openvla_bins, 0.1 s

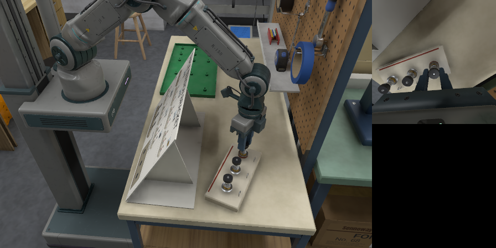R 176 58 905, 1 75 66, 67 -50 55, 25. Base. Camera 1546, -1 -75 -66

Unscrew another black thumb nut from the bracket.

128 128 128 127 96 99 22 128 128 128
